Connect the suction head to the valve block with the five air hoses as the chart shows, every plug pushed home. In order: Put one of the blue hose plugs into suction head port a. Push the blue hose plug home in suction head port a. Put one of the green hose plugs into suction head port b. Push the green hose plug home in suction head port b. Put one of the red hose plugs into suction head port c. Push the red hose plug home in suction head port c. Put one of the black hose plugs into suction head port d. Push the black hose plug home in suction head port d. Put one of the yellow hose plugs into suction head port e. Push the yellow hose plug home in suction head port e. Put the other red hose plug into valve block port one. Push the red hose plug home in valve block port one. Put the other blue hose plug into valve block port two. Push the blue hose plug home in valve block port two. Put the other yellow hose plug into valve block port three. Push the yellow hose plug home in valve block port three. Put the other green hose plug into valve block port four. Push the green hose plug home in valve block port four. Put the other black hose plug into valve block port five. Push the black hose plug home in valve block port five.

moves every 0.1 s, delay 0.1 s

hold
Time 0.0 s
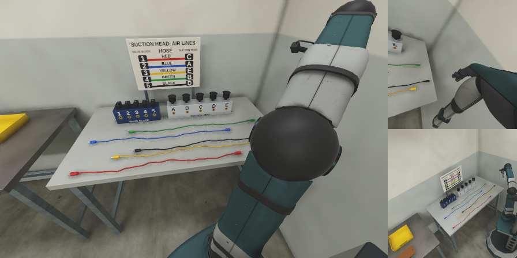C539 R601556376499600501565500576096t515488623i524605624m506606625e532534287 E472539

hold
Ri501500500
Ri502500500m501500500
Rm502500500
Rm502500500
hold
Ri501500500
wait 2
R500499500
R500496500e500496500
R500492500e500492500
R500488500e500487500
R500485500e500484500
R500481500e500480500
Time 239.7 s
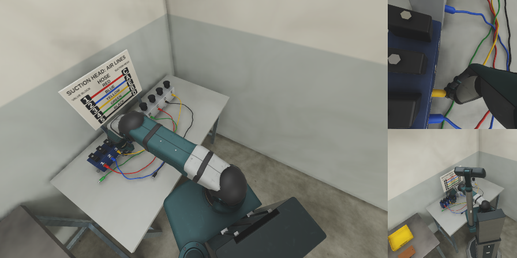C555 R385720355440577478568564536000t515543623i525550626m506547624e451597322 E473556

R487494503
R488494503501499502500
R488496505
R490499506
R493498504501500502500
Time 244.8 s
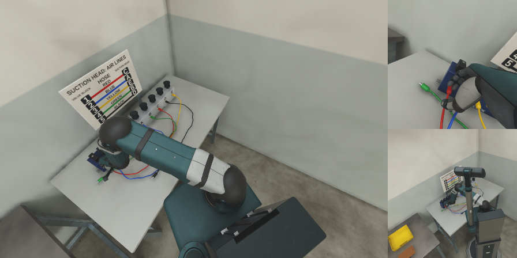C555 R373711326473596489419483556035t515522624i524572625m507571625e448585307 E473556

R480509485511488504500
R485507487508491503500
R490503493504495502500m500503500
hold
Rm500507501
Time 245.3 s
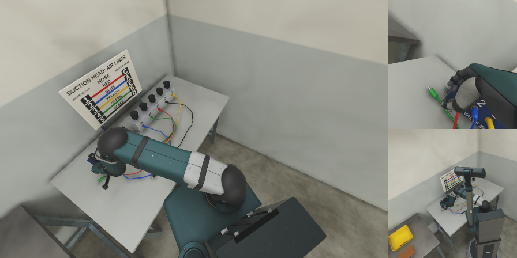C555 R365714321469595498413472539032t515522624i524572625m506566624e444593304 E473556

Rm500508501
R499501500499500499500m500503501
R496502498497501496500t500504500i500498500m499497500
R492505497495501493500t501511498i500495499m499492498
R487509496493502490500t501517496i499492498m499490497
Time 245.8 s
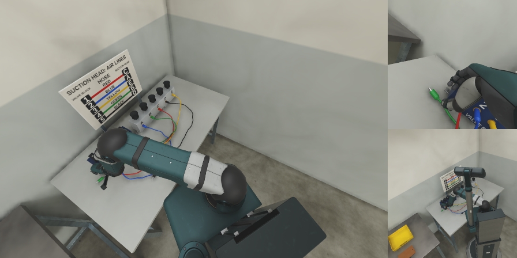C555 R364715320472596496412476540032t515524624i524571625m506571625e444593303 E473556

R484513495492503488500t500497500i500501500m500501500
R484516495492503488500
R486519495494503489500
R491520497496502493500
R497518499
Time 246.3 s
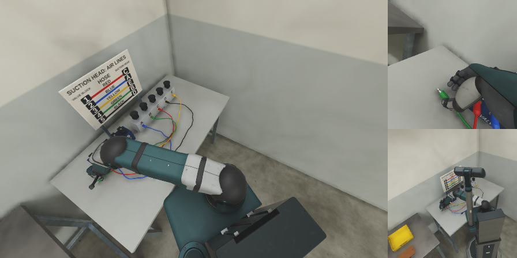C555 R357723317491598485411499546031t515524624i524570625m506570625e443602302 E473556

R500515500
R500513500
R500508500
hold
R502504500
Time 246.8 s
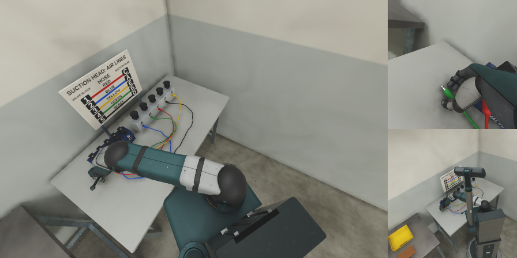C555 R356729317491598485411499546032t515523624i524570625m506569624e442609302 E473556

R502504500500500499500m500502502
R502504500500499499500t500505500i500498500m500500501
R502502500503496498500t501520495i499491498m500493498
R503501501506492496500t503535487i498482495m499485495
R502502501505493497500t505541479i497478492m499479491
R500502500t504530485m499485494
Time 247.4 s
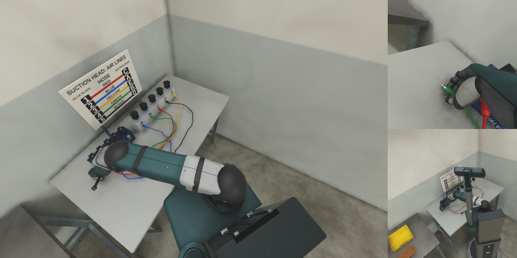C555 R358729318495599490408500539011t516538621i523565624m506563623e442609301 E473556

R500502499t503524489i498482494m499487495
R500503499500500499500
Ri499483495
Rt503522490i499486495m500490496
Rt502516494i499490497m500493498
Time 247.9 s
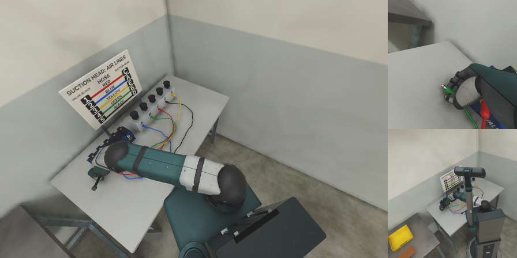C555 R357729318496599490408500538011t516537622i523564624m506562623e441609301 E473556

Rt501510497i499493498m500496499
R501503499i499492498
Rt502518492i499488496m499492497
Rt502520491
Rt503523490i498485495m499489496
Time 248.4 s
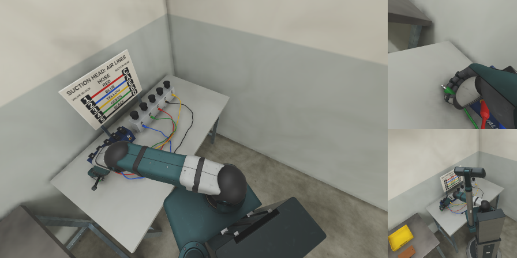C555 R357729318496599490408500538012t516536622i523563624m506562623e442609301 E473556

Rt503522491
R501502499
R501501499
R501499499
R501495499500500500500
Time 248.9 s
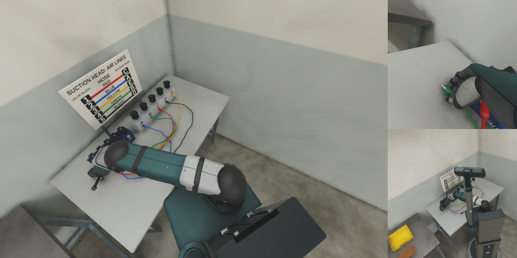C555 R357729318496599490408500538011t515536622i523563624m506561623e442609301 E473556

R501484499t502521492i498487496m500491497
R503472498499501500500t501515495i499490497m500494498
R515469492495505498500
R528471485491509496500t502516494i499489497m500493497
R536475481489512495500t502520492i498488496m500491496
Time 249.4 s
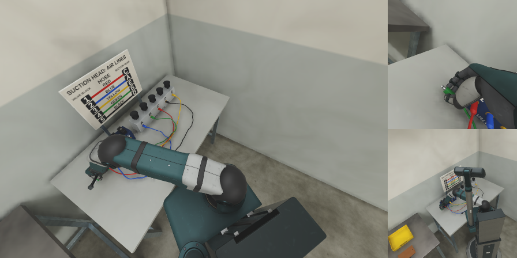C555 R361719315497599486409503542012t515535623i523562625m506561624e443599301 E473556

R540478480488514494500t503523491i498487496m500490496
R541480479488514493500t503524490i498487495m500489495
R542480478489515493500t504525489i498485495m499487495
R542480478489515493500t504525489
R542481478490515493500
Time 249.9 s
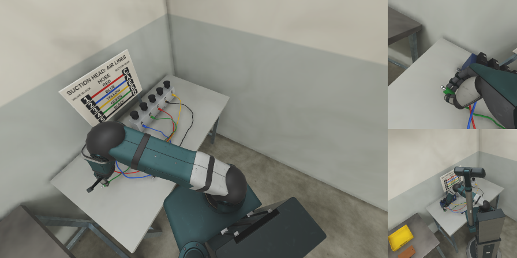C555 R382707304500594467423521561011t514536623i523562625m506561624e449578297 E473556

R538483484490515493500
R533487493491516493500
R525491504492517493500
R519496513493518494500t505524490i498487495m500488494
R513500522494518495500t504521492i499488496m500490495
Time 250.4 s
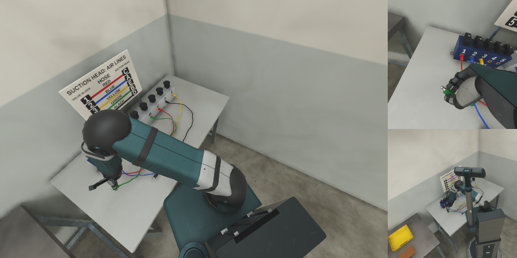C555 R398700300498588453446538575011t514535623i523561625m506561625e455565295 E473556

R508503529495518496500t504518494i499490497m500492497
R504505536496518496500
R502507541496518496500m499492496
R501508543496518496500
R501508543496518497500
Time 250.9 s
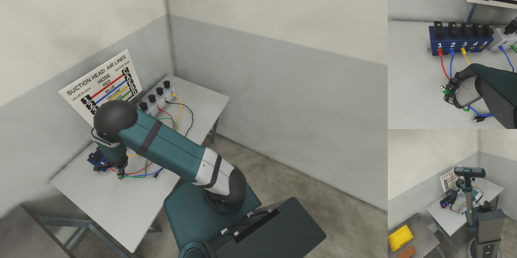C555 R401702316488584448475548584012t515535624i524561625m506561625e457566304 E473556

R501508543496518497500t503520492i498489496m499491496
R501508543496518497500t504523490i498488495m499490495
R500509544496518497500t504526489i498486495m500489495
R499510545496518497500t504527488m500488495
R497512545496518497500i498485495
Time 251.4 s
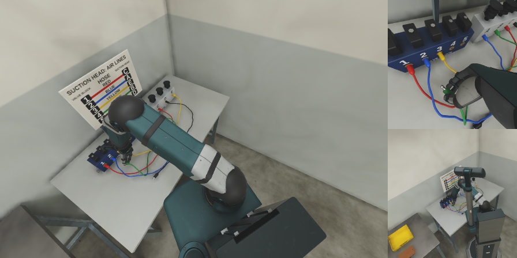C555 R400706337475582448506555583011t516535623i524561625m507560624e457574315 E473556

R495515546496518497500
R491519546496518497500
R488521545497517497500
R489519538497514498500
R491515528498510499500
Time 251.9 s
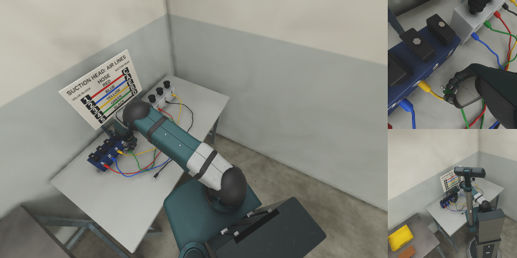C555 R395715360465580452534559573011t516535623i524561625m507560625e457590327 E473556

R495509516499506499500
hold
Rt504525490i497487495m499489495
R500500500501500501500t504522491i498488495m499490495
R500500500t503518493i498490496m499492496
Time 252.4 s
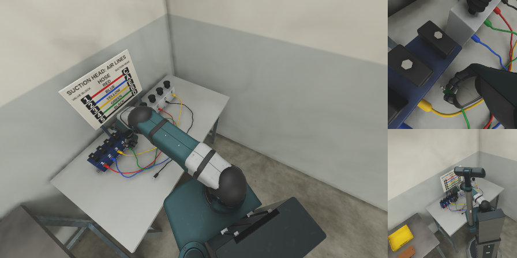C555 R393719366462580453541560569011t516535624i523561625m507560624e457599330 E473556

hold
hold
hold
hold
hold
R496499503502495502500
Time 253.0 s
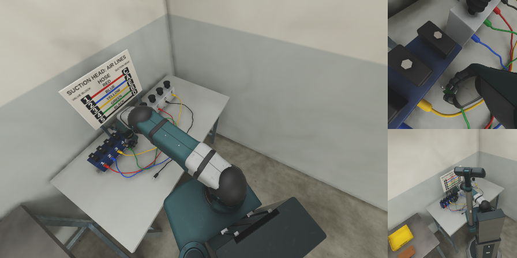C555 R393719366462580454540560570011t516535624i523562625m506560624e457599330 E473556

R493499505504491503500
R492499506504491503500
R492500505502495502500
R492500504501498501500
R493500503
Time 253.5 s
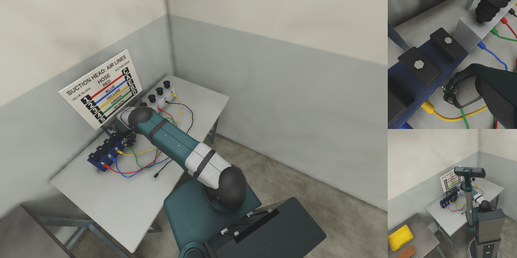C555 R390718368464580453530558576011t517535624i523562625m506560624e456600330 E473556

R496499502t502522491i499488496
Rt502524490i499486495m499490496
Rt502527488i498485495m499489495
hold
hold
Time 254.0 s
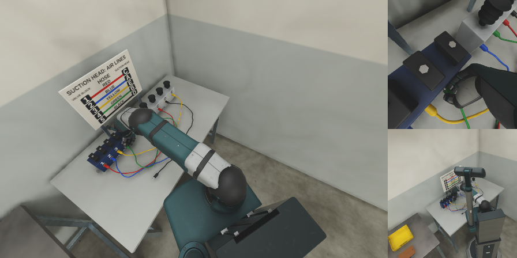C555 R389718369464580453530558576011t516535623i524562625m506560624e456602330 E473556

R497500501
R495500502
R494500503
R494499503
hold
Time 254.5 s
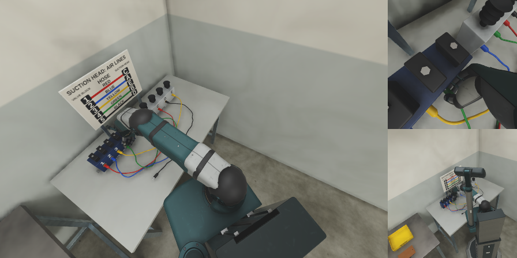C555 R388718370464580453530558576011t515535623i523562625m506560624e456603331 E473556

hold
Rt502520492i499489496m500491496
R498500500t501507498i500496499m500497499
Rt500499500i500501500m500501500
R499499499t500497500i500503500m500503500
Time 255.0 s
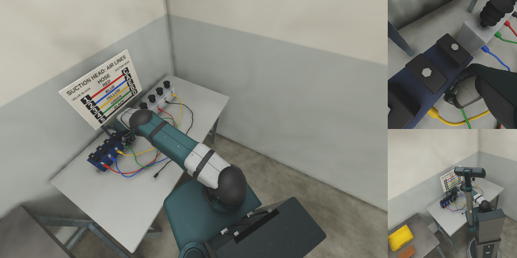C555 R387718370463580453530558576012t515534624i523562625m506560624e456604331 E473556

Rt500497500i500504500m500504500
R501500499
R505501497499507500500t500498500i500502500
R508501495498514501500m500499500
R509501494497518501500t500498500i500499500m500501500
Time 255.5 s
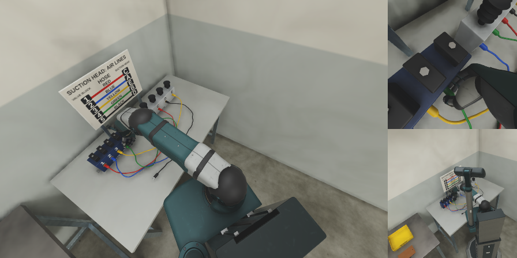C555 R389718369460580455534559573020t515531624i523567625m506565624e456602330 E473556

R509501494497519500500t500497500i501499500
R509502494497519500500t500497501m501502501
R508502494497518500500i501500500
R507501495498518500500
R507501495498518500500
